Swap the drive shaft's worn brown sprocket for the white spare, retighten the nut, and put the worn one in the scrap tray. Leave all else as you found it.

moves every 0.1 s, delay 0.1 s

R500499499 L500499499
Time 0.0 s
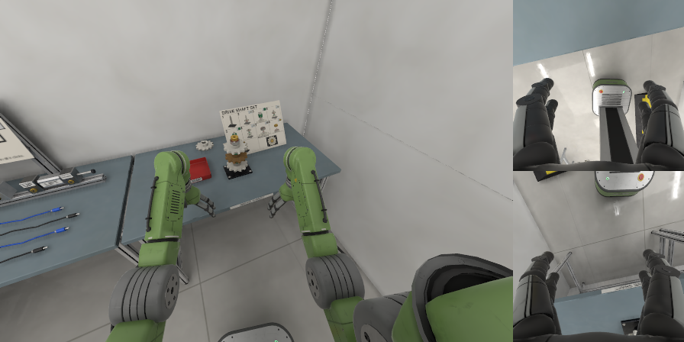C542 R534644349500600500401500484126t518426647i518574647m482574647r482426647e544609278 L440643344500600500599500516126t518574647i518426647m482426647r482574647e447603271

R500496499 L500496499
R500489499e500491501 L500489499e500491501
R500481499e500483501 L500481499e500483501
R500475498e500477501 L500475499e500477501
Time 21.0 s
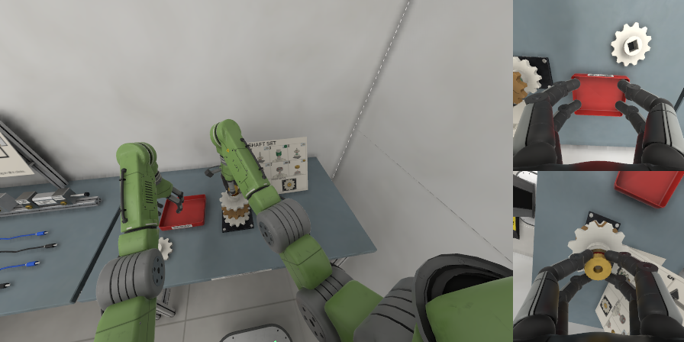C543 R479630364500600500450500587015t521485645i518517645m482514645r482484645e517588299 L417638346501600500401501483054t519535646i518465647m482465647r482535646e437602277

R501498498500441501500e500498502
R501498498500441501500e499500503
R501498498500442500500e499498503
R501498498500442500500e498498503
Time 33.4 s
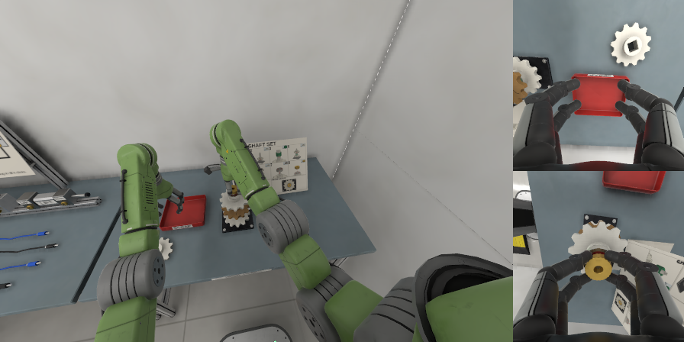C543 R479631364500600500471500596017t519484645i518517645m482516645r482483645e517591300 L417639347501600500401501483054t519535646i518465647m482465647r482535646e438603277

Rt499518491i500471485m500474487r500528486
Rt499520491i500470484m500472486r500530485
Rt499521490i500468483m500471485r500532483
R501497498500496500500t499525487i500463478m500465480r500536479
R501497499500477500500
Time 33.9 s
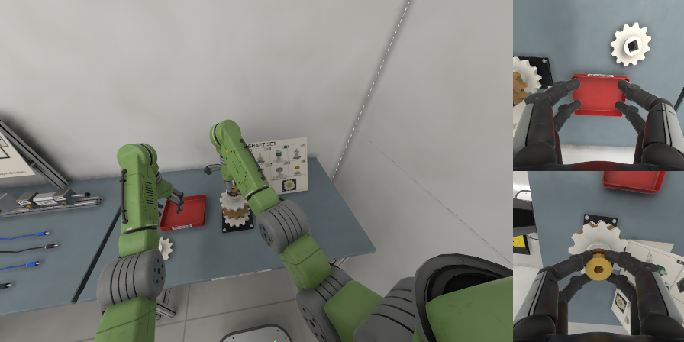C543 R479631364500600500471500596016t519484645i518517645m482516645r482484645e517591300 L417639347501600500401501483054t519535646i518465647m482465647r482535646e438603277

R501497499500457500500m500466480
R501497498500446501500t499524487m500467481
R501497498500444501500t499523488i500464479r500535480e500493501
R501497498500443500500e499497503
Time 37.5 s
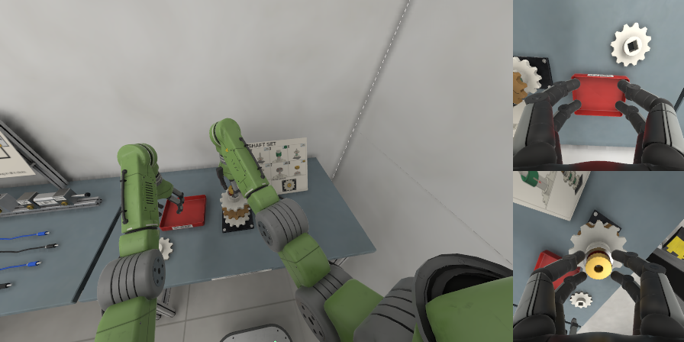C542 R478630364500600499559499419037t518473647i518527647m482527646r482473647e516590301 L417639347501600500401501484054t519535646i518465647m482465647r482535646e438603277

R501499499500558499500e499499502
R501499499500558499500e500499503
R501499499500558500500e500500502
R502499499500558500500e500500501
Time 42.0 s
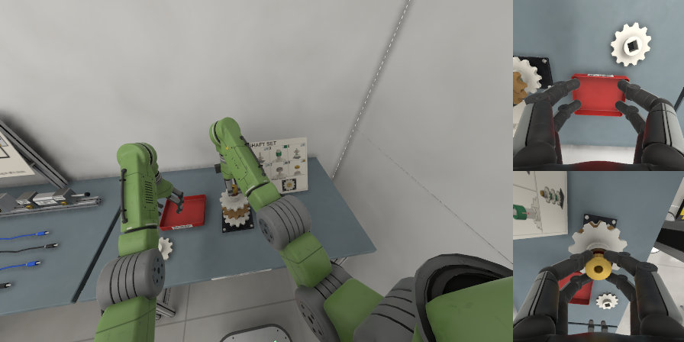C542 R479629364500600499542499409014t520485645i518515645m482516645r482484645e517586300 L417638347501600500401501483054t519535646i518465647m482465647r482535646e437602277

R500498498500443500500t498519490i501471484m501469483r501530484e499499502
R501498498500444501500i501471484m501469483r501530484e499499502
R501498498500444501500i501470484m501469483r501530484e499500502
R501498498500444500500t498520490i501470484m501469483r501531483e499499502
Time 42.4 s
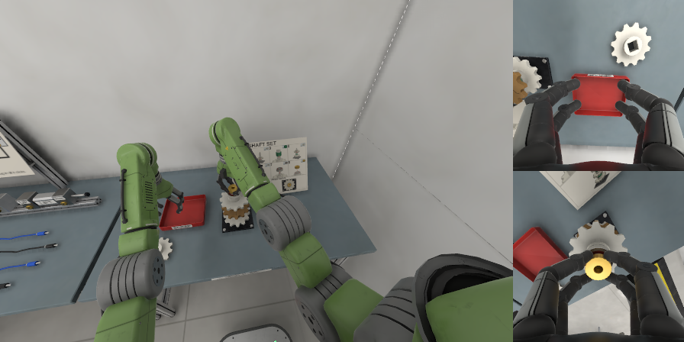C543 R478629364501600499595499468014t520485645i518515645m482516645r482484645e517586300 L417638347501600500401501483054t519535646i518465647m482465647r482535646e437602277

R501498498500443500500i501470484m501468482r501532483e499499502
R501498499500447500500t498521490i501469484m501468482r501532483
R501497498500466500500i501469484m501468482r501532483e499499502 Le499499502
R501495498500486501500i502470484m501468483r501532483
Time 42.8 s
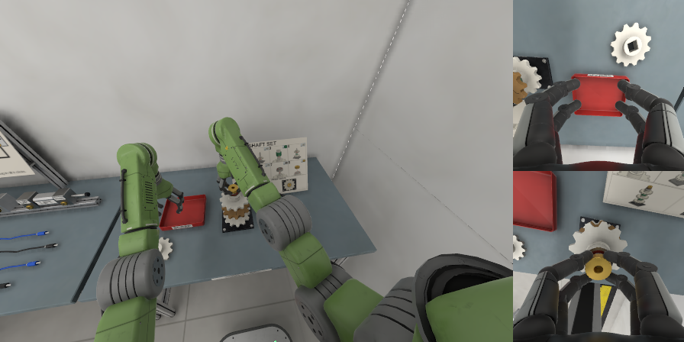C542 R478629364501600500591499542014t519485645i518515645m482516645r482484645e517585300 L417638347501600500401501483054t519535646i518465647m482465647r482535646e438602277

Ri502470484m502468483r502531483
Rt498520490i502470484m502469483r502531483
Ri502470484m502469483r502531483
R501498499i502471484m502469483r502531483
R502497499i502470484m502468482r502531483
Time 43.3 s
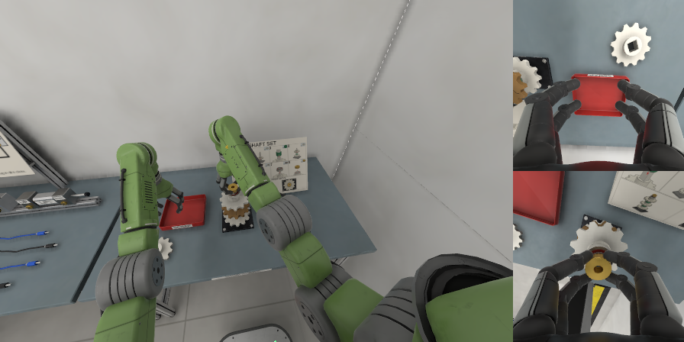C542 R478628364500600500588500547014t519485645i518515645m482516645r482484645e517585300 L417638347501600500401501484054t519535646i518465647m482465647r482535646e438602277

R506490499500501500500i502470484m502468482r502531483
R512484499500503500500i502470484m502468483r502531483
R525486499500507500500i502470484m502468483r502531483
R538495499500510500500i502470484m502468482r502531483 L504498499
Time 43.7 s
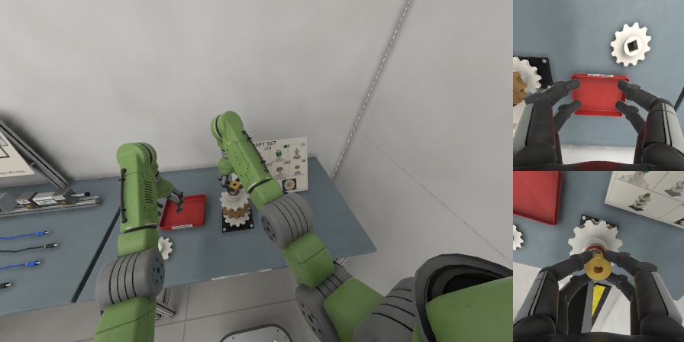C543 R481624364500600500590500544014t519485645i518515645m482516645r482484645e518583299 L417638347501600500401501484054t519535646i518465647m482465647r482535646e438602277

R549504500500512499500i502470484m502468482r502531483 L519492504
R552511500500513499500i502470484m502468482r502531483 L536486509e513486507
R551521500500514500500i502470484m502468482r502531483 L547482512500501501500
R547530500500515500500i502470484m502468482r502531483e521529494 L552480513e520479511
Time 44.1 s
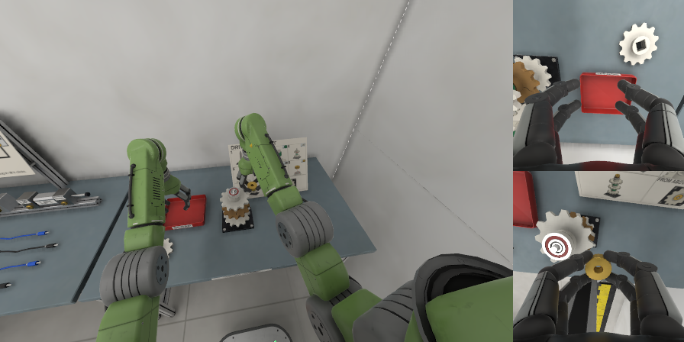C542 R501627364500600500596500528014t519485645i518515645m482516645r482484645e527586296 L427636349500600500401500484054t519535646i518465647m482465647r482535646e440600278

R539538499499514500500i502470484m502468482r502531483 L553482513e520480511
R533542500500514499500i502470484m502468482r502531483e509521499 L553481514e521481514
R529545500500514499500i502470484m502468482r502531483 L553484514e521484516
R527546499501514500500i502470484m502468482r502531483 L553486514
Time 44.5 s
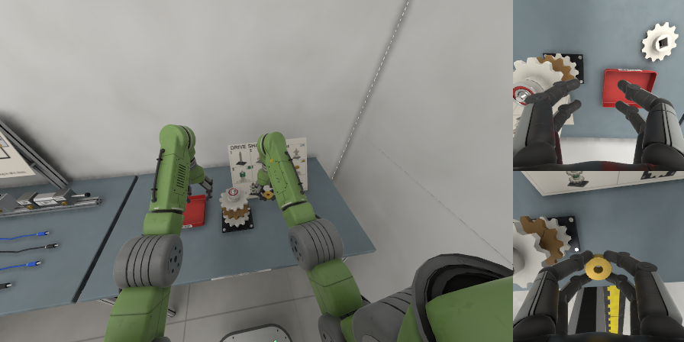C542 R516644365501600499600499507014t519485645i518515645m482516645r482484645e535598293 L448628356499600500401499484054t519535646i518465647m482465647r482535646e448592282

R527548498500514500500i502470484m502468482r502531483 L554492513500500500500
R526546499500514500500i502470484m502468482r502531483 L553492514
R523548499501514500500i502470484m502468482r502531483 L546498511
R519549499501514499500i502471484m502468482r502531483e505519496 L536503509e516499512
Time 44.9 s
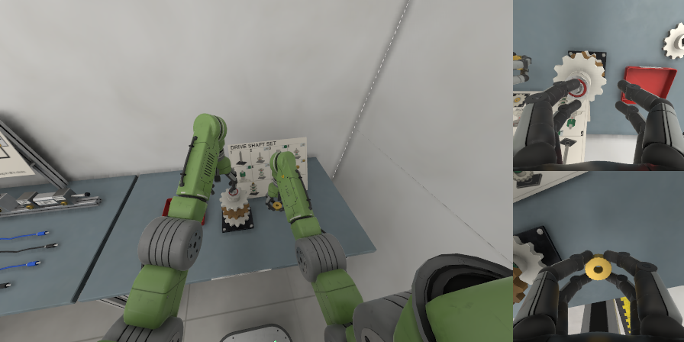C542 R527663365500600499599500487014t519485645i518515645m482516645r482484645e540609290 L470624362499600499401499484054t519535646i518465647m482465647r482535646e458587289

R510545498501510499500i502471484m502468482r502531483e503507498 L521516504e509508506
R503540498501506500500i502470484m502468482r502531483 L509525501
R499528498i502470484m502468482r502531483 L501525499
R499515499t499516493i502477490m502475488r502524489 L498517499t500498500i500503500m500503500r500498500
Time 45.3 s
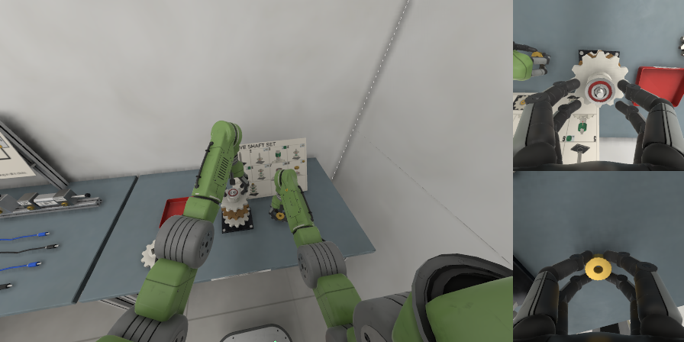C543 R530681364500600499597499475014t519485645i518515645m482516645r482484645e541616288 L478631364499600499401499484054t519535646i518465647m482465647r482535646e463591292

R499506499t499505498i501492497m501491497r501509497 L498509498t500492500i500508500m500508500r500492500
Rt500499500i500501500m500501500r500499500 L499505498t500488500i500512500m500512500r500488500
Rt500499500 Lt500489500i500512500m500512500r500488500
R500498499t500499500i500501500m500501500r500499500 Lt500498499i500505499m500505499r500496499
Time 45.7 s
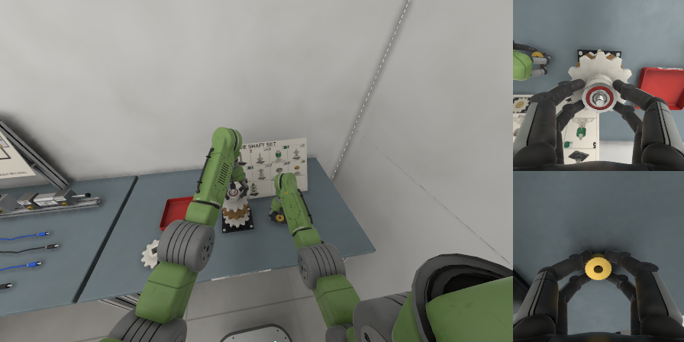C542 R531685365500600500597500474018t520483645i518517646m482518646r482482646e542618288 L478636364499600500401499484036t519526647i518474647m482474647r482527646e463595291

Rt499498500i500501500m500501500r500499500 Lt500488495i500518493m500518493r500482493
Rt499494500i500506500m500505500r500495500 Lt500477490i500532484m500532484r500467485
Rt499489500i500511500m500511500r500490500 Lt500472488i500538480m500538480r500461481
Ri500511500m500511500r500489500
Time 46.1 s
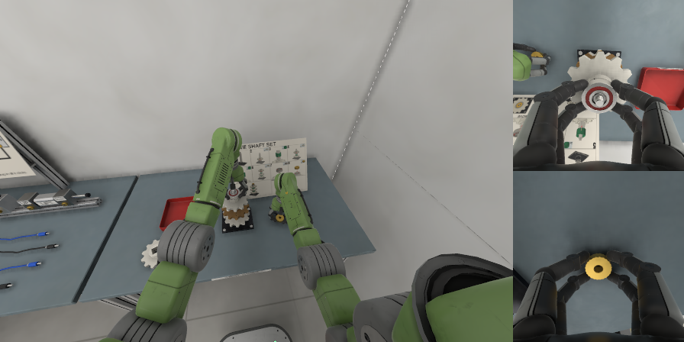C543 R531685365500600500597500474027t519478646i518521646m482522646r482478646e542618288 L478637364499600500401499484031t519524645i518478645m482477645r482525645e463595291

Rt500495501i500506501m500506501r500495501 Lt499473488m500536482
Rm500501501 Lr500462481
R499500498 L499498498
hold
R499500499 L499498498
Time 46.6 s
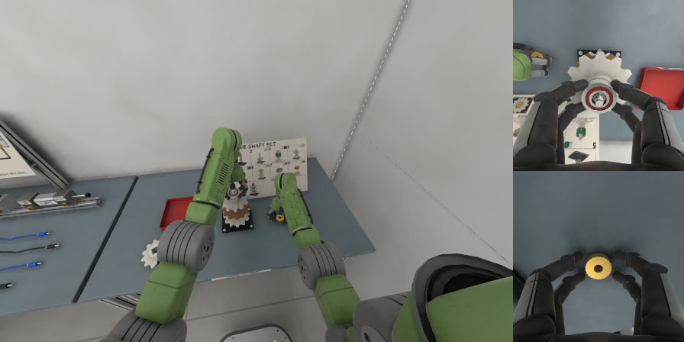C542 R531685365500600500597500474043t519471647i518529647m482529647r482471647e542618288 L478636364499600500401499484030t519524645i518478645m482477645r482525645e463595291

hold
hold
hold
R499481498e500501502 L499483499e500484502
R497462498500501500500t500497500i500502500m500503500r500497500e500502501 L498469498e500472502
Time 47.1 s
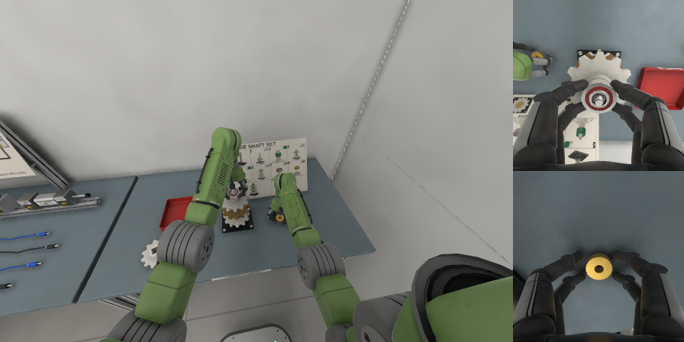C543 R530685365500600500597500474042t519471647i518529647m482529647r482471647e542618288 L478636364499600500401499484030t519524645i518478645m482477645r482525645e463595291

R492449499500503500500t500495500i500505500m500505500r500495500 L494466497
R485449498500505500500 L487477494
R478448499500505500500 L473487491
R474449499499505499500i500501500 L460498488
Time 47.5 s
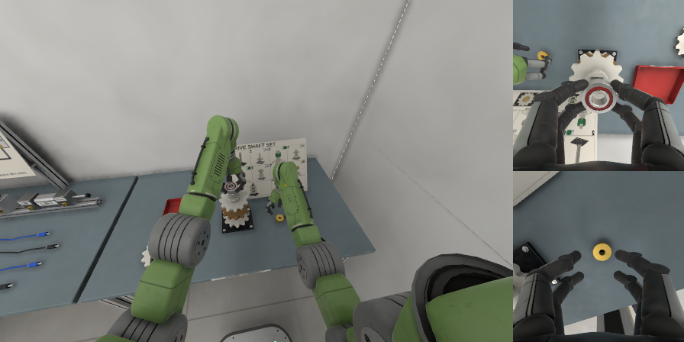C542 R527668364500600501596500471050t519467647i518533647m482533647r482467647e540616288 L475626363499600500401499484030t519524645i518478645m482477645r482525645e461586291

R472449498499505499500 L452507485
R472450498499505500500 L451514482
R471451498499506500500 L455523480
R470451498500506500500 L462531479
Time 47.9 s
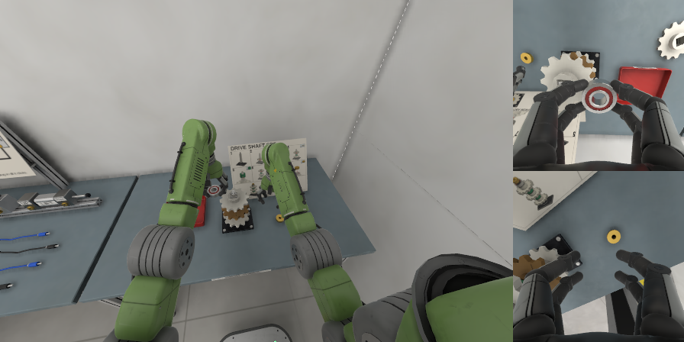C543 R517648364501600500593499464052t519466647i518534647m482534647r482467647e536605292 L458628358500600500401500484030t519524645i518478645m482477645r482525645e454589284

R467456498500505500500 L469538479
R462462498500505501500e481466510 L474543479e491529480
R455474498500505501500 L478546479e493529480
R451484498500505500500 L480546480e494528480
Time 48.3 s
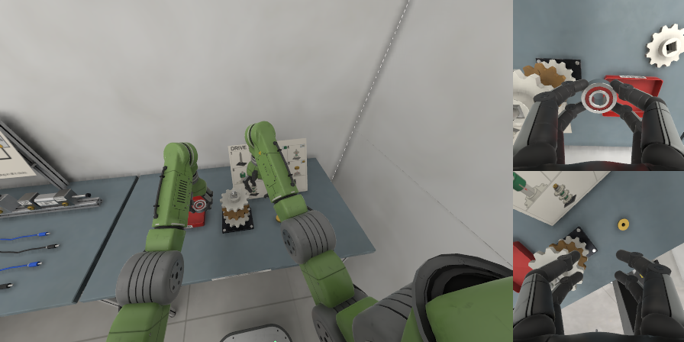C542 R503630364501600500590499456052t519466647i518534647m482534647r482467647e529592296 L444643350500600500401500484030t519524645i518478645m482477645r482525645e448601275

R451493497500505500500 L480547480
R456496498500504501500e476494510 L480545481e497517490
R469507498500503501500 L484547482
R482517498501502501500 L488548484
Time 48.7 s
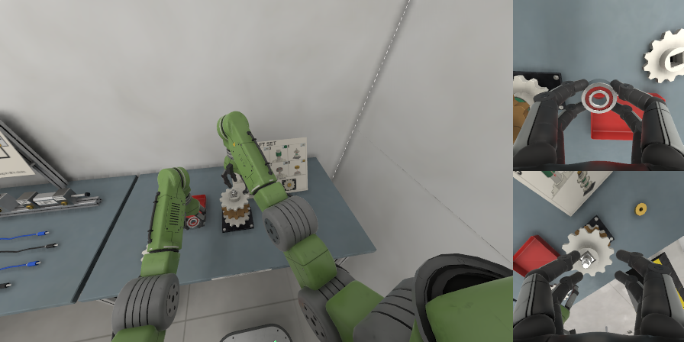C543 R485624364501600499587499451052t519466647i518534647m482534647r482466647e519585300 L437659343500600500401500484030t519524645i518478645m482477645r482525645e446610267

R494530498 L494545489
R500535499 L498537496
R502529500 L501525499
R502518500t500503500i500497500m500497500r500503500e501509501 L501515500t500479492i500528488m500528488r500470487e500513501
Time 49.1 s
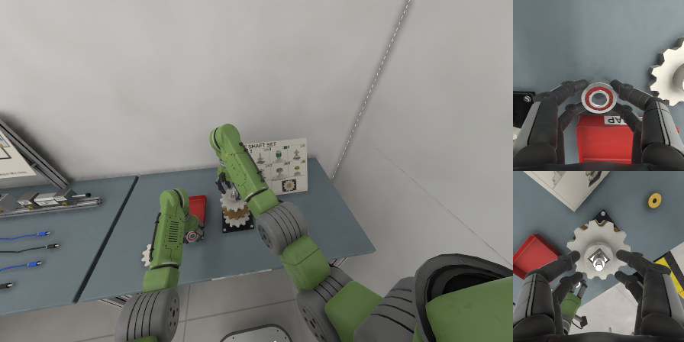C542 R478634364501600499586499449052t519466647i518534647m482534647r482466647e517594300 L432679338500600500401500484030t519524645i518478645m482477645r482525645e446619263

R502508499t500508500i500491500m500491500r500508500 L501506500t500493498i500510497m500510497r500489497
R501503498t500512500i500488500m500488500r500512500 L501502499t500501500i500500501m500500501r500501500
Rt500507498i500489497m500489497r500511497 L501498498t500501500i500499500m500499500
Rt500516494i500476491m500476491r500523491 L501498498t500502500i500499500m500499500r500501500
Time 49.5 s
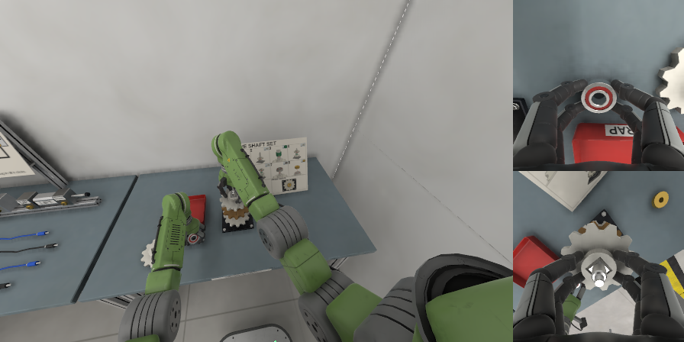C543 R478640364500600500586500449038t519473647i518527647m482527647r482473647e517596299 L432685338499600500401499484033t519525646i518476646m482476646r482526646e446622262

Rt500524489i500464483m500465483r500534484 Lt500502500i500499500m500498500r500501500
Rt499525490i500464484m500465484r500534485 L500498500t500505500i500494500m500494500r500505500
Rt499521492i500468486m500470487r500530487 Lt499508500i500490500m500492500r500509500
Rt499519493i500471488m500473489r500527489 Lt499506500m500493500r500506500
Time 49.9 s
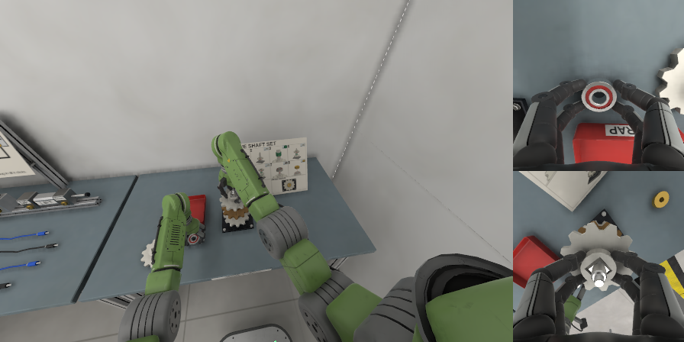C542 R478640364500600500586500449034t519476645i518525646m482524645r482476645e517596299 L432684338499600500401499484039t519529646i518473646m482473646r482529646e445622262

Lt500503501r500503501
Lt500501501
R501498498 L502500499
R502498498
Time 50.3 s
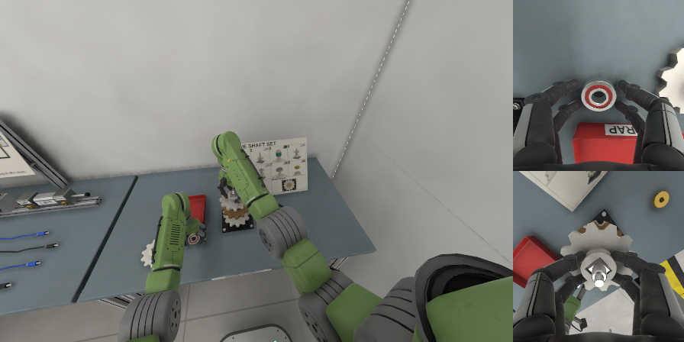C542 R478640364500600500586500449034t519475645i518525646m482524645r482476645e517596299 L432684338499600500401499484054t519535646i518465646m482466646r482535647e445622262

Lm500499501
hold
hold
R501482499
R501466499 L501496499
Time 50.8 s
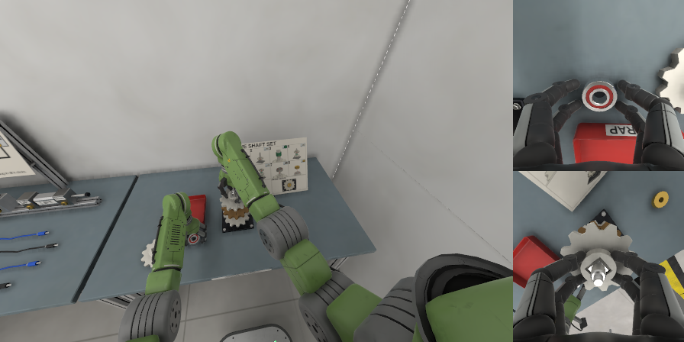C542 R478640364500600500586500449034t519475645i518525646m482524645r482476645e517596299 L432684339499600500401499484054t518535647i518465646m482465647r482535647e446622262

R501456499t499521492i500469487m500471488r500529488 L501481499
R503458498t499523490i500465484m500467485r500533485 L502464500t500498500i500502501m500502500r500498500
R510466499t499526489i500461481m500463482r500536483 L506453504t500497499i500504500m500505499r500495499
R520479501t499528488i500460480m500461481r500538481 L511450509t500492498i500512498m500513497r500488497
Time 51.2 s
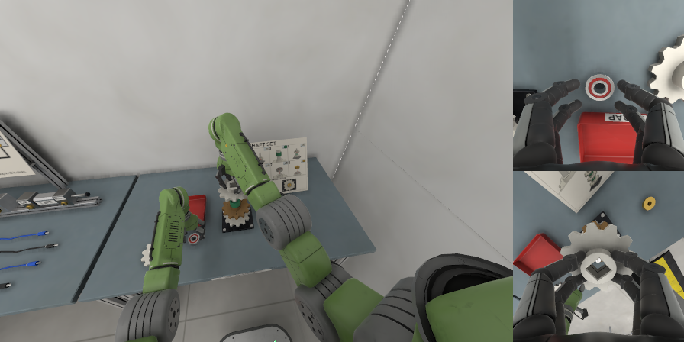C542 R479623364500600500586500449034t519476645i518525646m482524645r482476645e517585300 L433675339499600500401500484052t518534647i518466647m482466647r482534647e446619262

R535492503 L517450514t500498500i500503500m500503500r500497500
R548499504 L520451517t500502501i500498501m500497501r500503501
R556504504 L522451518i500495501
R558505503e526509496 L522452518
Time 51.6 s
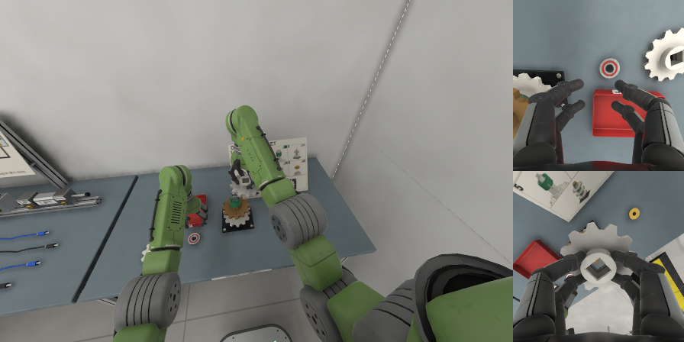C542 R494621365500600500586500449033t519476645i518525646m482524645r482476645e524582299 L439655345499600500401499484046t518532646i518470647m482470647r482530646e447610268

R559506503e525512499 L522452518r500502500
R558506503e524511499 L523453518m500499500e504478515
R557507504e524509500 L526457518
R556509503 L531462518
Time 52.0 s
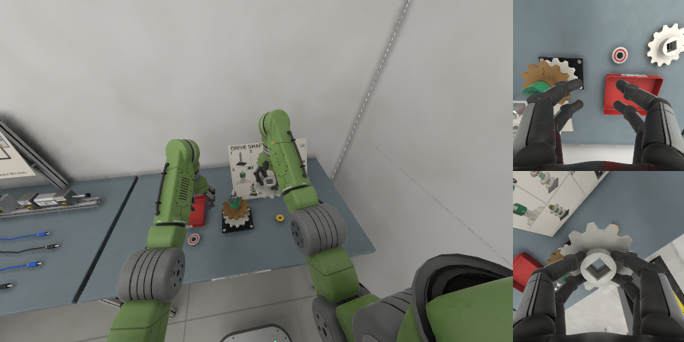C542 R518624367500600500586500449033t519476645i518525646m482524645r482476645e534587296 L448636353499600501401499484049t518533647i518468647m482468647r482532647e449598278

R552507504 L539470518
R546508502 L545482515
R531503501 L547489513
R517501500 L544495511
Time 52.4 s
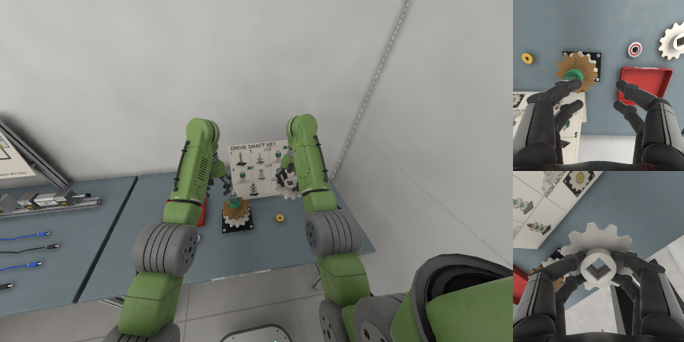C543 R538628369500600500586500449033t519476645i518525646m482524645r482476645e543590295 L465626360499600499401499484049t518533647i518468647m482468647r482533646e456589287

L534503507
R500499498500500499500e500501503 L521513504e510504506
R498498498 L509528501
L502541499
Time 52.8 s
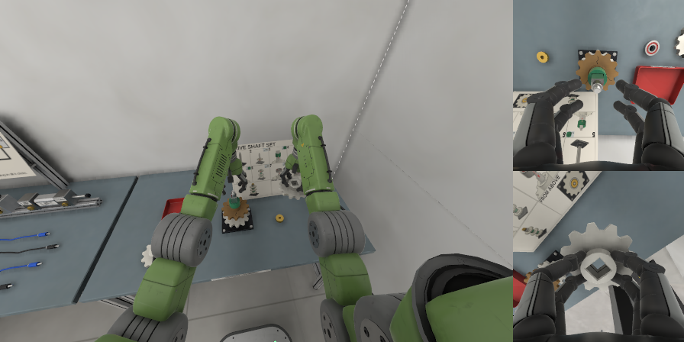C543 R541629369500600500586500449033t519476645i518525646m482524645r482476645e545591295 L478629364499600499401499484049t518533647i518468647m482468647r482533646e462588291

L500547498
L499542498
L499531498
L499518498t500497500i500503500m500503500r500497500
